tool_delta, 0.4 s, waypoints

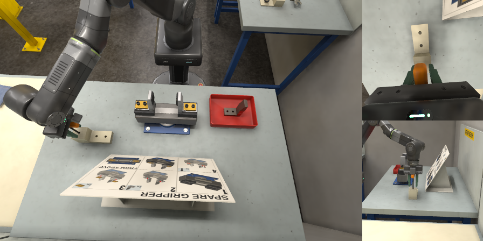R -393 630 222, 0 100 1, -4 1 -100, 32. Camera 719, 2 92 39, 100 -2 0

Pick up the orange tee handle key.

R500501493500500500468
